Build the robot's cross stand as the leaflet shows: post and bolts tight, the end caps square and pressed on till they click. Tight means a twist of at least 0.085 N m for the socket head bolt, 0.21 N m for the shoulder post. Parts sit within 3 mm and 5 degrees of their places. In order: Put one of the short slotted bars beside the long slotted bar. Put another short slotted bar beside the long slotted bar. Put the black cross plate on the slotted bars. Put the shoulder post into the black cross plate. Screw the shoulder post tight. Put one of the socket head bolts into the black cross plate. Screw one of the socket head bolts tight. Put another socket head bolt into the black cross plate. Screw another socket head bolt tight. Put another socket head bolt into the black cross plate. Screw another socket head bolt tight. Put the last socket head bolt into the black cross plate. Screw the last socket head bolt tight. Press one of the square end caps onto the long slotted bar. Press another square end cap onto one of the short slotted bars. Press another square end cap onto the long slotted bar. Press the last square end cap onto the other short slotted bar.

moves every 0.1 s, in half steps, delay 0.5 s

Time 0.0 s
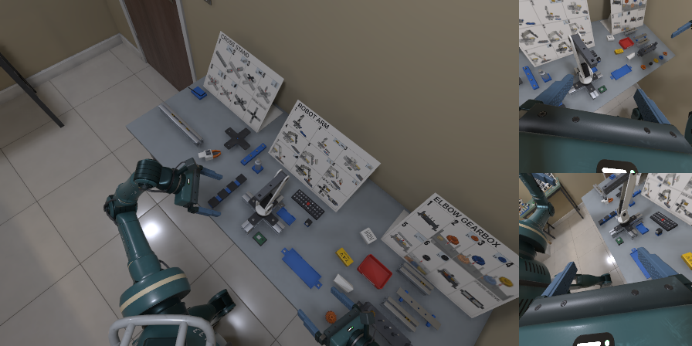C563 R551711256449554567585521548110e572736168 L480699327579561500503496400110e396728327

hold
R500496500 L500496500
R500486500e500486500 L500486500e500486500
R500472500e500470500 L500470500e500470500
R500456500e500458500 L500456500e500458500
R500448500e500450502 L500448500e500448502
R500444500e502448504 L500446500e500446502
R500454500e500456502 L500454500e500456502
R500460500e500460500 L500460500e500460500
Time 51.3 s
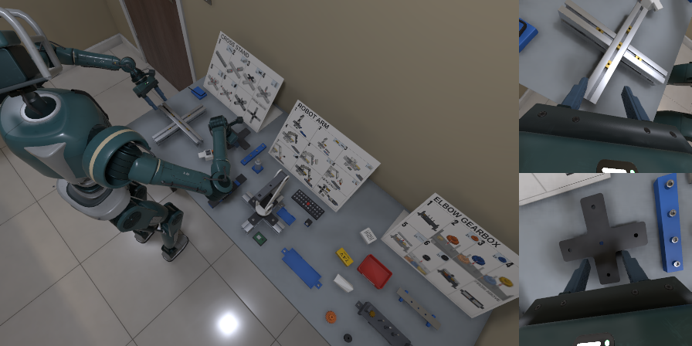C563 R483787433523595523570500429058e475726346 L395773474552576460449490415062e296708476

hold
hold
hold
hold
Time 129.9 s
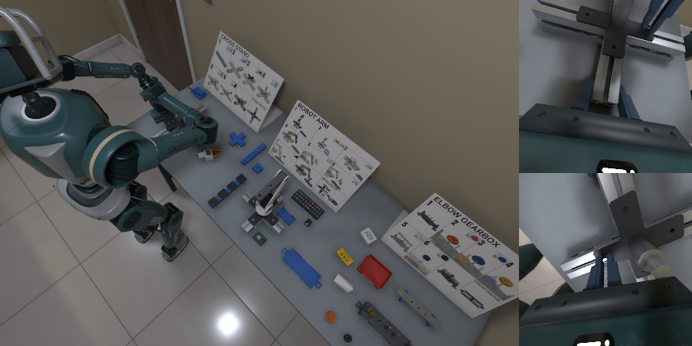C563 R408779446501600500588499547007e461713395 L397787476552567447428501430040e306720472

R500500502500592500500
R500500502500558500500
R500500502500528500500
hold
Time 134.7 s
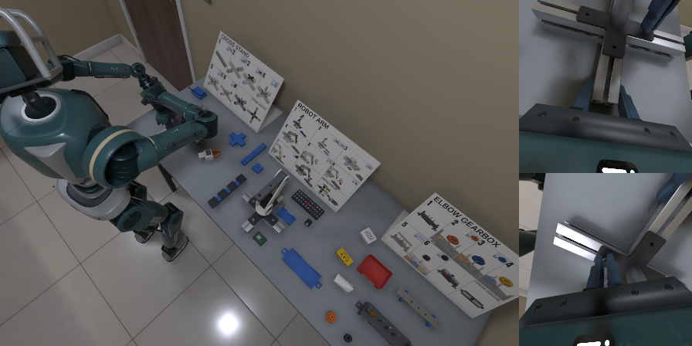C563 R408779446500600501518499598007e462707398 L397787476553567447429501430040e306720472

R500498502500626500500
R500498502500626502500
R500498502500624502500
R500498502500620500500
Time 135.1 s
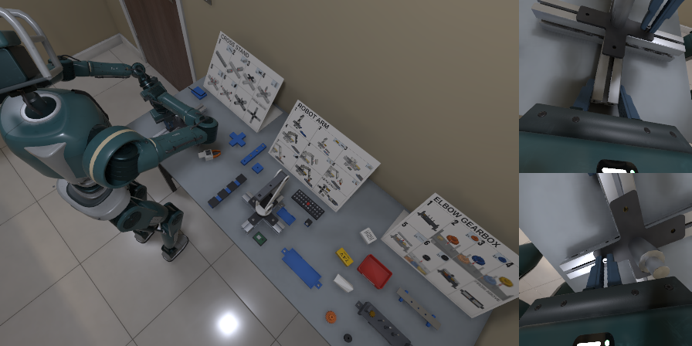C563 R408779446500600500588500547007e461713395 L397787476552567447428501430040e306720472

R500498502500592500500
R500498502500560500500
R500498502502528500500
hold
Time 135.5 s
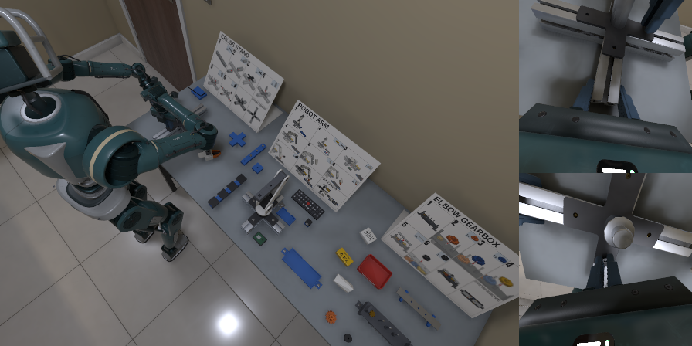C563 R408779446500600500592500460007e460719393 L397787476552567447428501430040e306720472

hold
R500498502500500500511
hold
hold
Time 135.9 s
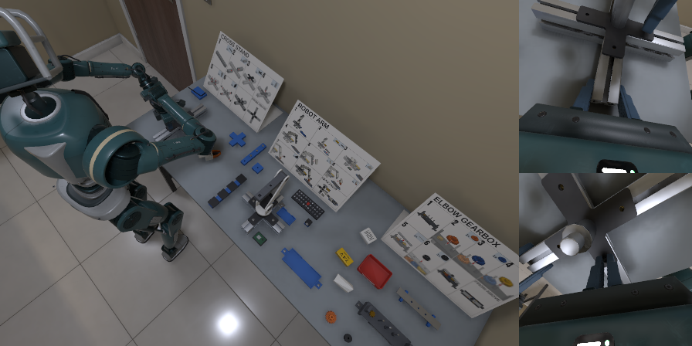C563 R408779446500600500547500412007e458724391 L397787476552567447429501430040e306720472

hold
R498500498500490500500
R498500498500450500500
R500500500500404500500
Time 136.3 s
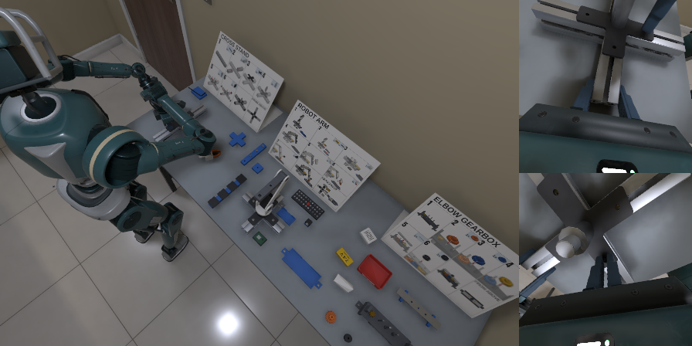C563 R408779446500600500543500410008e458724390 L397787476552567447429501430040e306720472

R500500500502380500500
R500500500502374500500
R500500500500374500500
R500500500500374500500
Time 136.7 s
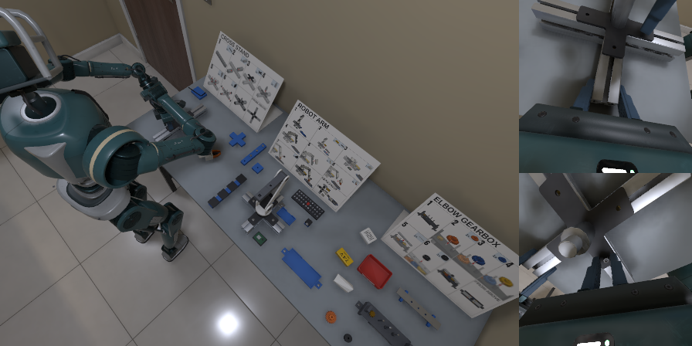C563 R408779447500600500545500411018e458724391 L397787476552567447429501430040e306720472

R498500498500374500500
R500500498502374500500
R500500500502376500500
R500500500500376500500
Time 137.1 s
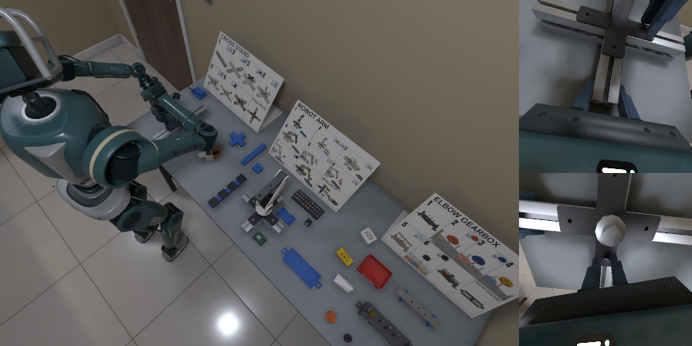C563 R408779447500600501595500467018e460718393 L397787476552567447429501430040e306720472

R498500500500374500500
R498500500500374500500
R500500500502374500500
R502500500502374500500
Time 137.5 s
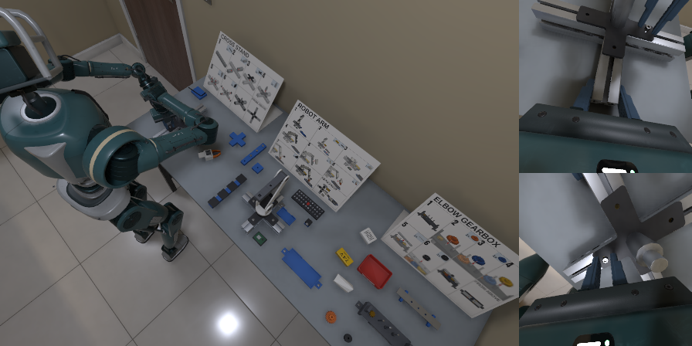C563 R408779447500600501584500554018e461712396 L397787476552567447429501430040e306720472

R500500500500374500500
R500498500500376498500
R500500500500376500500
R500500500500380500500
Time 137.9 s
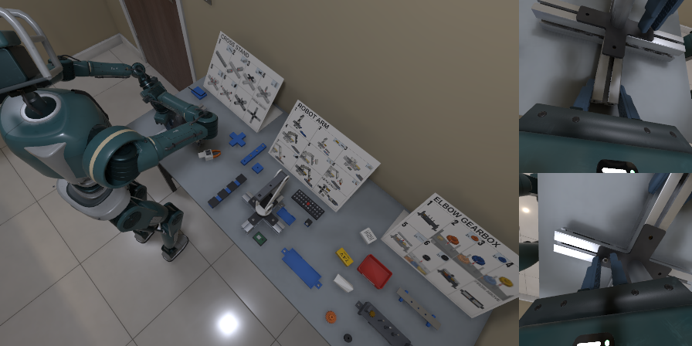C563 R408779447500600500511500599018e462707398 L397787476552567447429501430040e306720472

R500500500500408500500
R500498500502440500482
R500500498500472500500
R500500500500490500500
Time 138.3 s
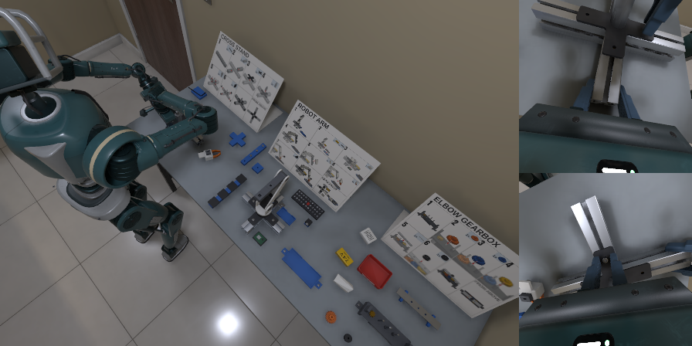C563 R408779447500600500429500570018e462702400 L397787476552567447429501430040e306720472

hold
R500500500500508500500
R500500500500550500500
R500500500500596500500
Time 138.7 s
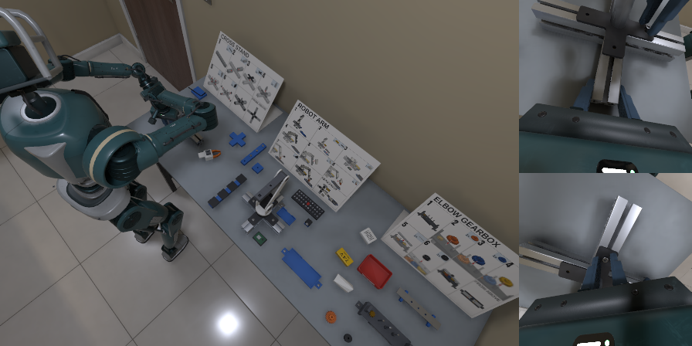C563 R408779447500600500401500511016e462699401 L397787476552567447429501430040e306720472

R500500500500620500500
R500500500500626500500
R500500500498626502500e499516494
R500500500498626502500
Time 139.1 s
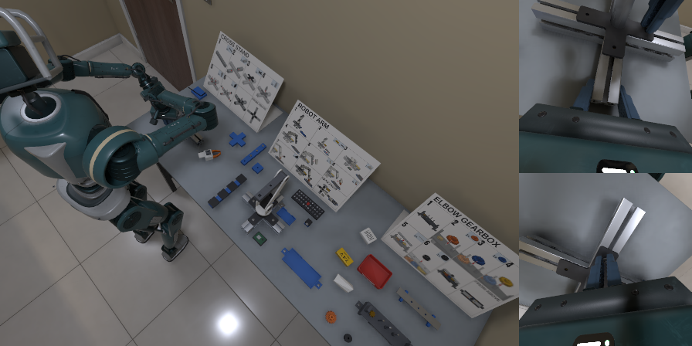C563 R408779447500600500400500508007e462699401 L397787476553567447429501430040e306720472

R500500500500626500500
R500500500500626500500
R500500502500624502500
R500500502500624502500
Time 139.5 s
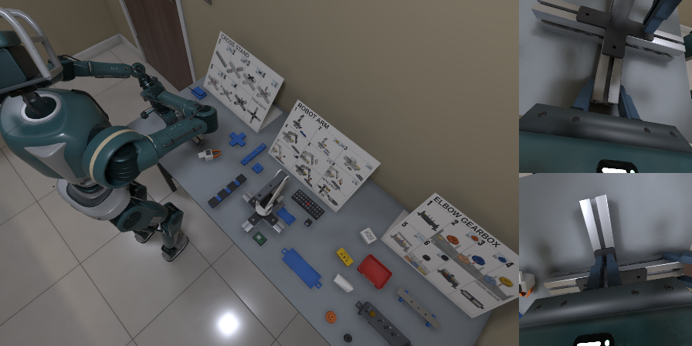C563 R408779447501600501434500575007e462703400 L397787476553567447429501430040e306720472

R500500502500626500500
R500500502500626500500
R500500502500626500500
R500500502500626502500
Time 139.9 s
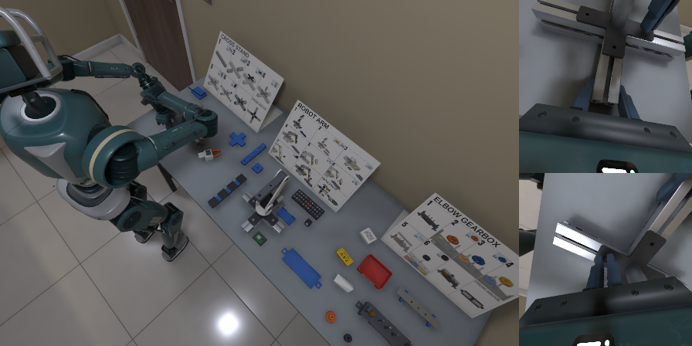C563 R408779446500600500518500598007e462706398 L397787476553567447429501430040e306720472

R500500502500626502500
R500500502500626502500
R500500502500626500500
R500500502500620500500
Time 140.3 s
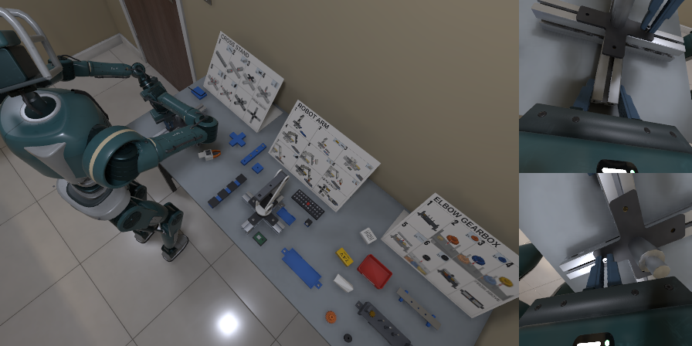C563 R408779446500600500588499547007e461712396 L397787476553567447429501430040e306720472

R500500502500592500500
R500500502500558502500
R500500502500528500500
hold
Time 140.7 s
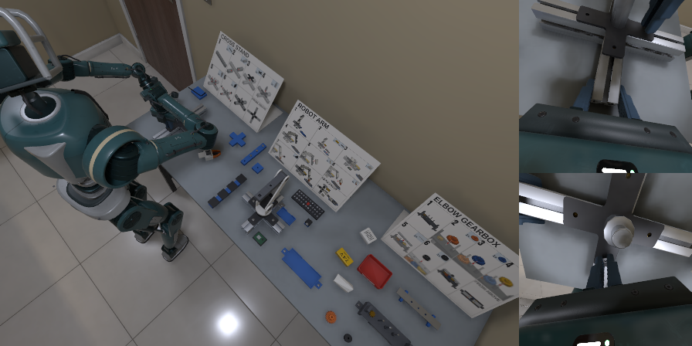C563 R408780446500600500592500460007e460718393 L397787476553567447429501430040e306720472

hold
R500500502502500502511
hold
R500500502500498500500
